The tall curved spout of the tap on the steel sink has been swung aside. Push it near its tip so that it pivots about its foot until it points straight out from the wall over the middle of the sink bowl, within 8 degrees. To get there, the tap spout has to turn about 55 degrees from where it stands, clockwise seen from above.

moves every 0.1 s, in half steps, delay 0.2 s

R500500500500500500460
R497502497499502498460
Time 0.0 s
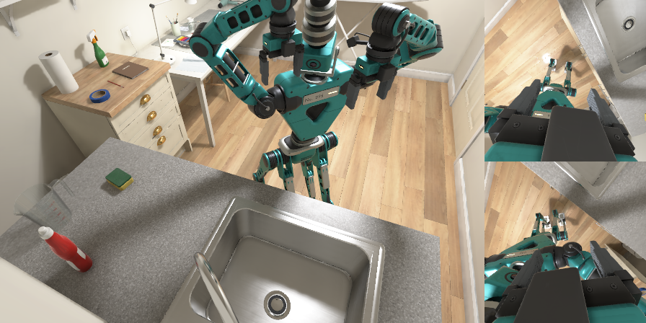C547 R522611436500600500407500464094e465591467 L580620415500600500407500464094e630600456

R492506490499504496460e485510488
R483512476497508492460e469524473
R473518461493512488460e458534473
R462524448491518482460
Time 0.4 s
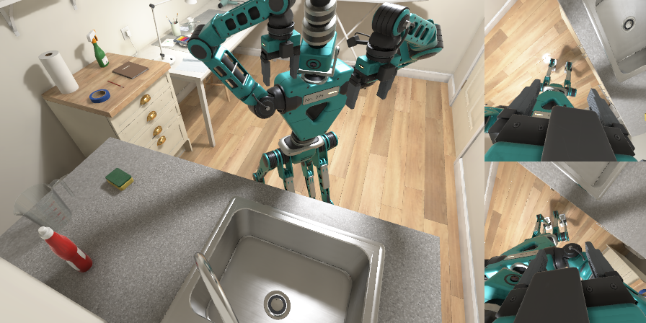C547 R519613432504600498405504469063e462594464 L580620415500600500407500464094e630600456

R455528440490522478460e446552492
R450532433489524476460e447560494
R449532429489526476460
R450532427489526476500
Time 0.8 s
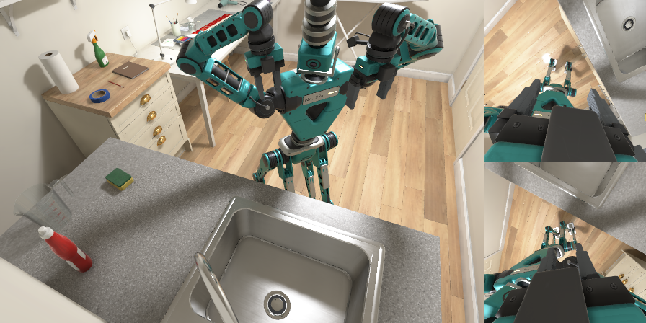C547 R509619418520597488403519485027e450606461 L580620415500600500407500464094e630600456

R449532425487524477500
R449530425487524477500
R451530424487526477500
R452528426489526476500e475588467
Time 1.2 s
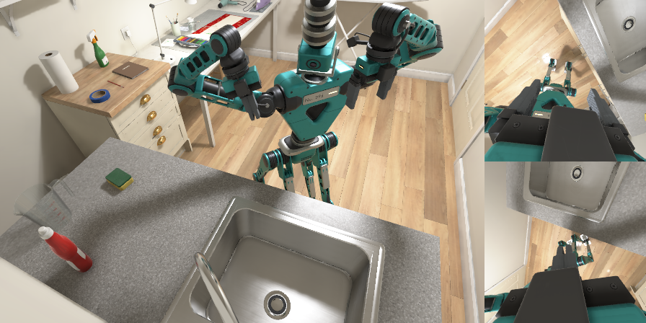C547 R499625404533591477406534499000e440623454 L580620415500600500407500464094e630600456

R453526430490524478500e483576476
R456526431488524479500e487556498
R457524430488524479500e488530526
R456524431491522480500e490512538
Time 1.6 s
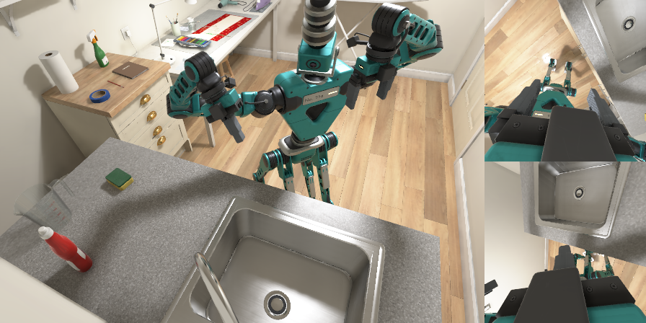C547 R488632386544580461416553513000e435640450 L580620415500600500407500464094e630600456

R450526429490524478500
R450526422487526477500
R450526420487526477500
R450526420489526476500
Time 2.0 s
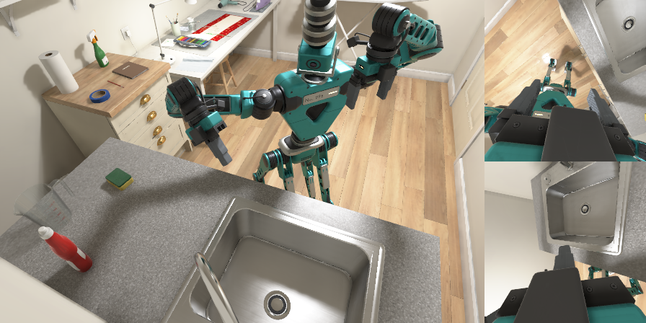C547 R479638371549570448428566521000e434643456 L580620415500600500407500464094e630600456

R449524419488528474500
R451524418487528475500
R451524418487526475500
R453524417488526474500
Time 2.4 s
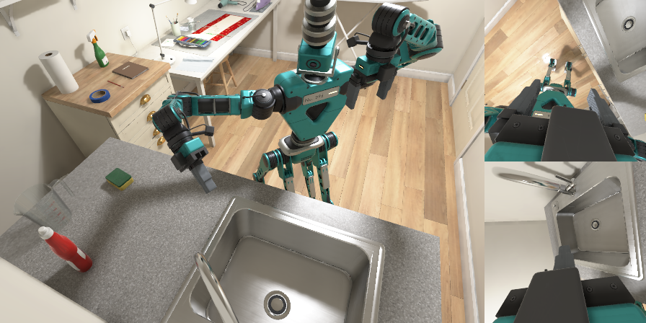C547 R467644351548554431449581528000e433644456 L580620415500600500407500464094e630600456

R452524415489528476500
R455522417489528476500
R455522417487526475500
R455522418487526477500
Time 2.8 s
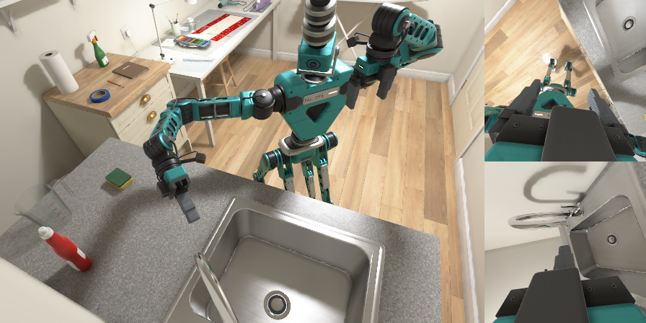C547 R459649335543541420468590529000e434647449 L580620415500600500407500464094e630600456

R461518429491524480500
R469514443492518484500
R477508461493512488500
R485504478495508493500
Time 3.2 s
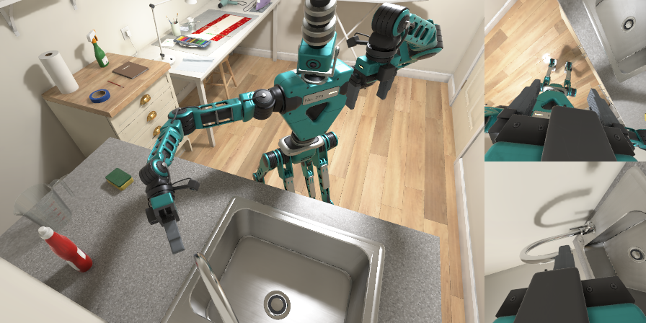C547 R451653319535529411487596526000e437651440 L580620415500600500407500464094e630600456

R492502490
R497500497500502500500
hold
hold
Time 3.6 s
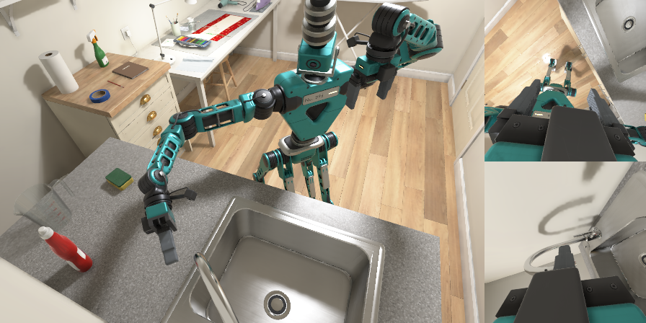C547 R449654316533526409491597524000e438652438 L580620415500600500407500464094e630600456

R504500494
R511502483
R522506466
R530506455499500498500
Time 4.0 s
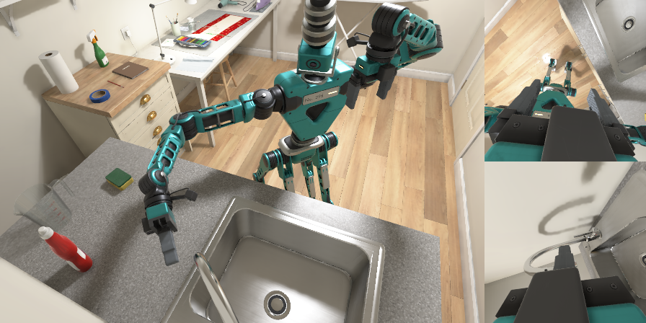C547 R450654314533526409491597524000e438653436 L580620415500600500407500464094e630600456

R535504457
R536502470
R536502487
R535502502
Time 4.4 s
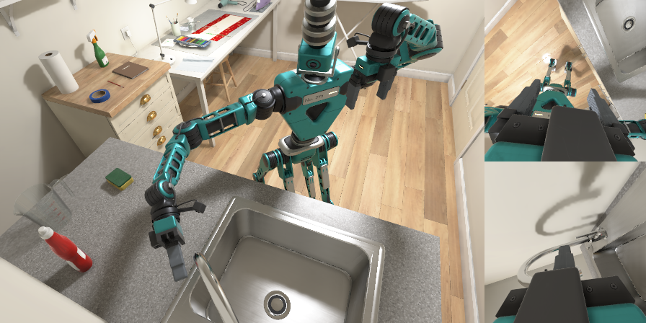C547 R458655305533526409492597524000e443656427 L580620415500600500407500464094e630600456

R529500511
R526500514
R530500517500502500500
R536500517
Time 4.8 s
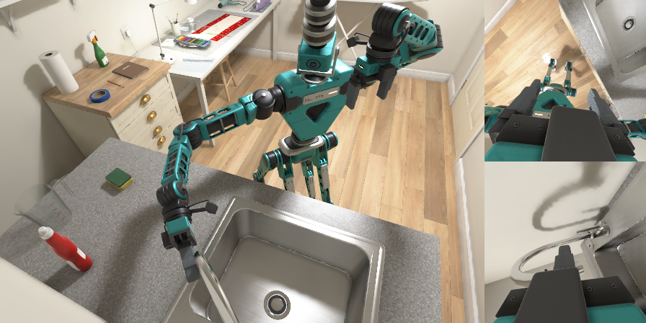C547 R465655307533525409492597524000e442655429 L580620415500600500407500464094e630600456

R544500516500502500500
R551500517
R557500515500502500500
R560500512500504500500
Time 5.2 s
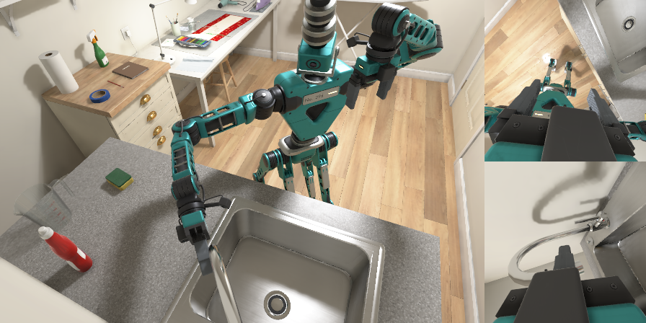C547 R474655311531525409492597524000e440655432 L580620415500600500407500464094e630600456

R560500508502504499500
R561498503502504499500
R563498498500504500500
R562500494
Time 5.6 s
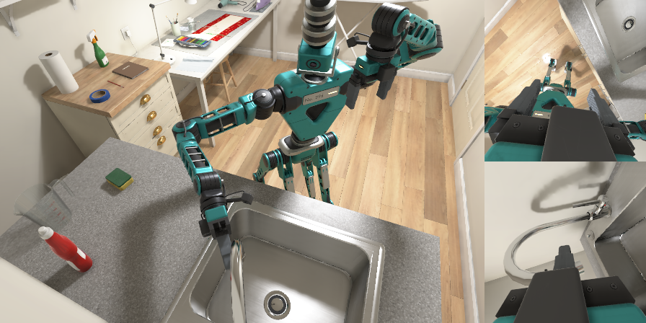C547 R489655312528526408493597525000e442656429 L580620415500600500407500464094e630600456

R557500492500502500500
R549500488500504500500e521504469
R541500489
R533498490
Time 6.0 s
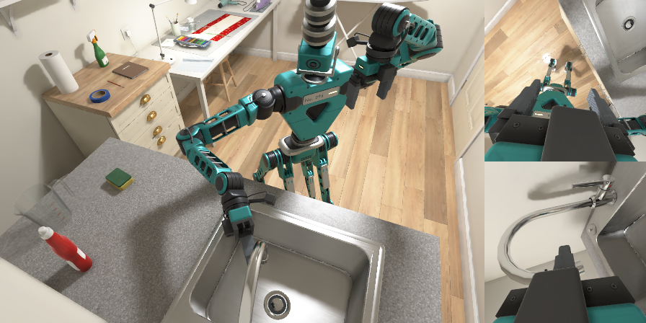C547 R501655310526526407493597525000e446658422 L580620415500600500407500464094e630600456

R524500491500502500500
R517500494
R509500497
hold
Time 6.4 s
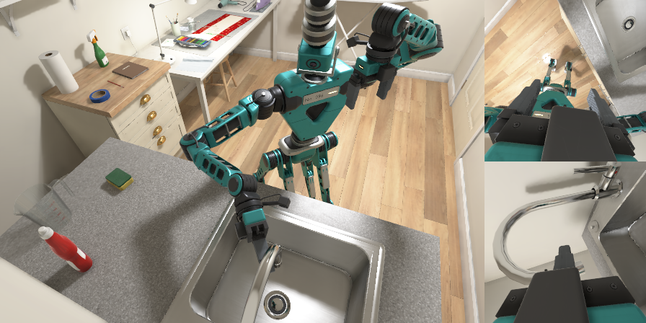C547 R506655309525526407494597525000e450659418 L580620415500600500407500464094e630599456

hold
R493498505
R486496514
R477492530
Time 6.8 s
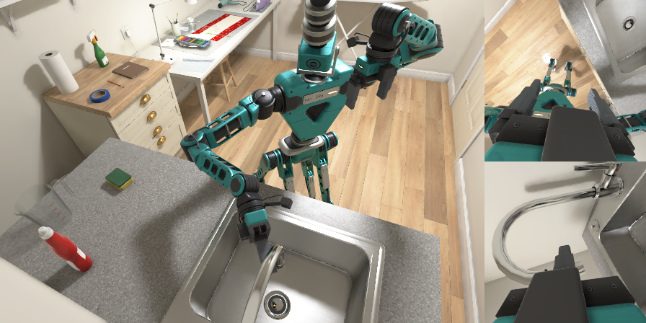C547 R505655309525526407494597525000e450658418 L580620415500600500407500464094e630599456

R470486545500500500540
R468482563500500500540
R470480575500500500540
R472478581500500500540
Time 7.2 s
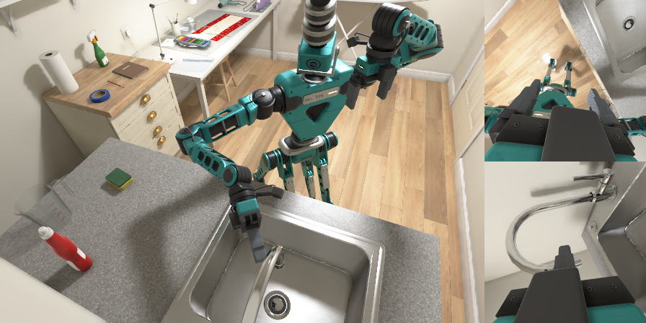C547 R499652321525525407494597525002e443655427 L580620415500600500407500464094e630599456

R476478579502498499540
R479480570502498499540
R483484559500500500540
R489490540500500500540
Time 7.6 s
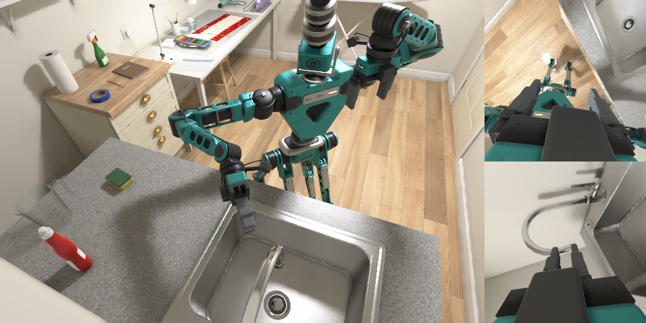C547 R494647336525526407494597525034e436650444 L580620415500600500407500464094e630599456

R494494524500500500540e495500521
R497496510500500500540
R499498503500500500533
hold
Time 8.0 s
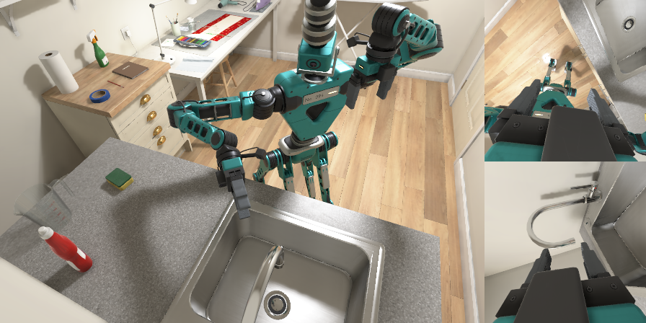C547 R492646342525525407494597525074e434649450 L580620415500600500407500464094e630599456

hold
hold
hold
hold
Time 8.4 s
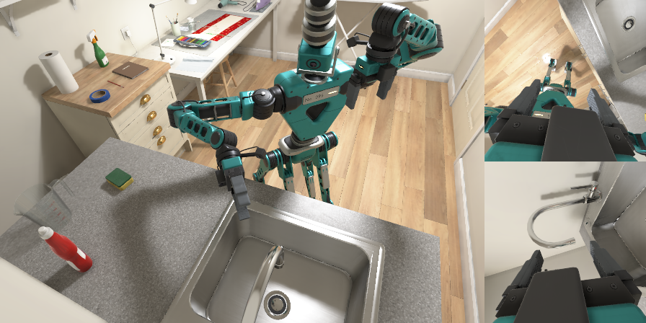C547 R492646342525525407494597525094e434649450 L580620415500600500407500464094e630599456

hold
hold
hold
hold
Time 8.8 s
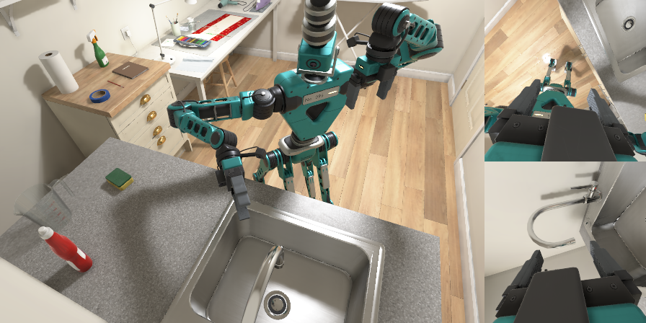C547 R492646342525525407494597525094e434649450 L580620415500600500407500464094e631599456

hold
hold
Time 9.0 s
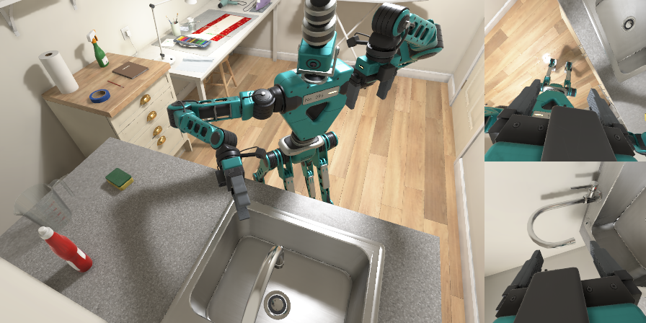C547 R492646342525525407494597525094e434649450 L580620415500600500407500464094e631599456

hold
hold
hold
hold
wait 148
done
